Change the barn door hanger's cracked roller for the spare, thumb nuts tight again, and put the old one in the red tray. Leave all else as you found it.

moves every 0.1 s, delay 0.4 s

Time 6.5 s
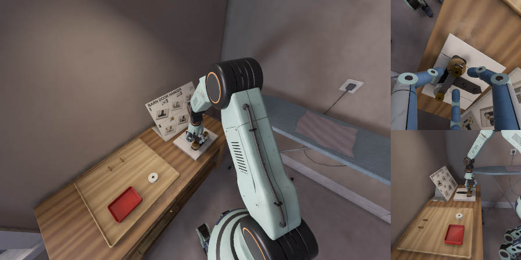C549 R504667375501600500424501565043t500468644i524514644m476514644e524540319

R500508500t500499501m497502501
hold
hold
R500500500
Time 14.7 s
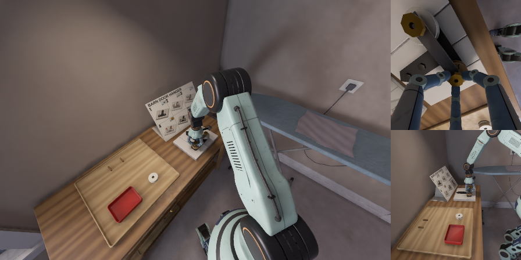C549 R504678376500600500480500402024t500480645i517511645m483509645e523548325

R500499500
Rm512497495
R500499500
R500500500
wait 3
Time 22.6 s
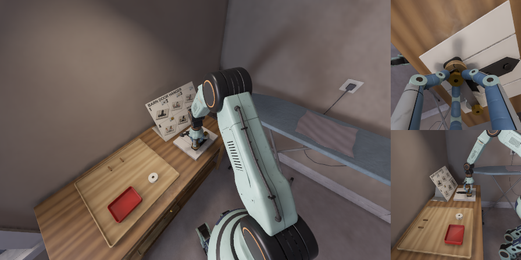C549 R504678376500600500517500598027t500478647i518511647m482511647e523548325

Rt500508497i489494495m509495495
hold
hold
hold
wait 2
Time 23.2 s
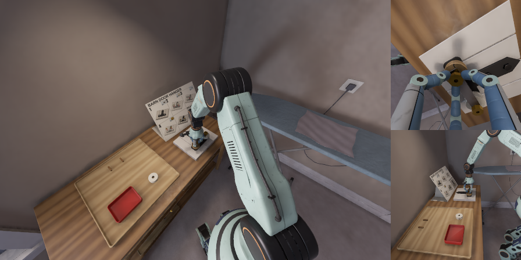C549 R504678376500600500517500599024t500480646i517510647m483509646e523548325

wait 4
R500500500500493500500
R500500500500477500500
R500500500500465500500
R500500500500461500500
R500500500500460500500t500508497i489492495m512495495
R500500500500460500500t500509496i488491494m513495494
R500500500500460500500t500510496i486490493m515494493
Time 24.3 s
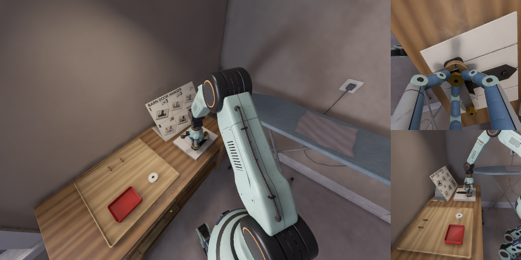C549 R504678376500600500495500600024t500480646i517511647m483509646e523548325

R500500500500460499500t500509496i489491494m513495494
R500500500500460499500i487490493m514494493
R500500500500460500500i489491494m513495494
R500500500500460500500i488490493m514495493
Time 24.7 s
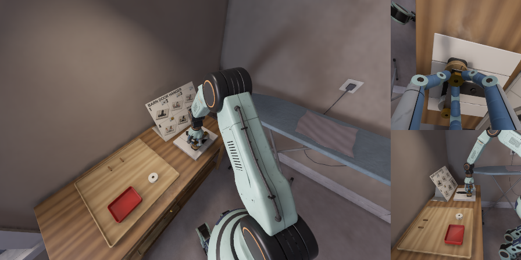C549 R504678376500600500440500580024t500480646i517511647m483509646e523548325

R500499500500460500500t500510496i487489493m515494493
R500500500500460500500t500509497i488490494m514495494
R500500500501460500500t500510496i487490493m515494493
R500499499501460500500
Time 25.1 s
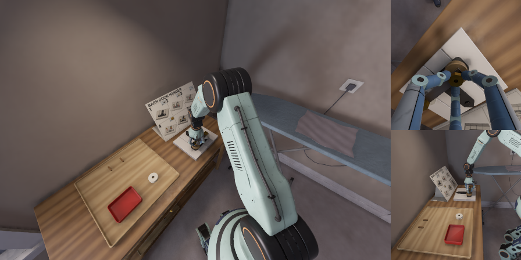C549 R504678376500600500405500532023t500480646i517511647m483509646e523548325

R500500499500460500500
R500500499500460499500
R500500500500460499500
R500500500500460500500
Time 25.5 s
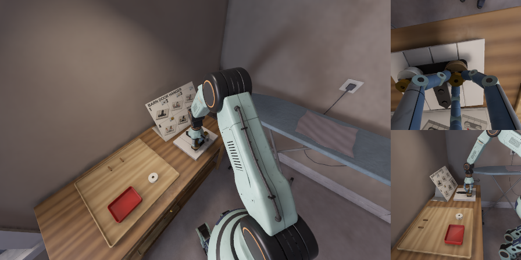C549 R504678376500600501404500473023t500480646i517510647m483509646e523548325

R500500500500460500500
R500500500500460500500
R500500500500468500500
R500500500500484500500
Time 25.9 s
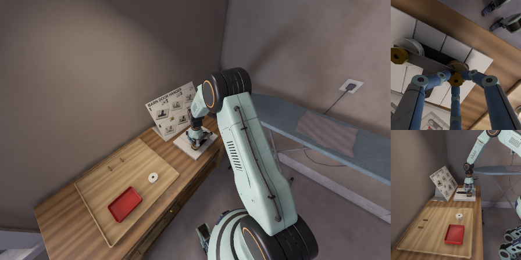C549 R504678376500600500436501424023t500480646i517510647m483509646e523548325

R500500500501495500500t500507497i491492495m511498495
hold
hold
hold
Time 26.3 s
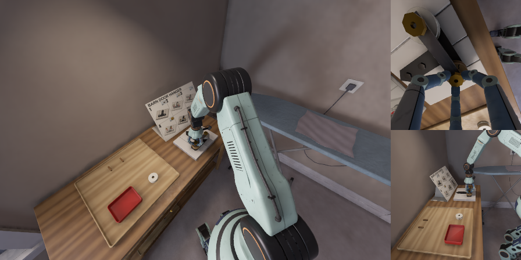C549 R504678376500600500481500402023t500480646i517510647m483509646e523548325

hold
R500499500
hold
R500499500
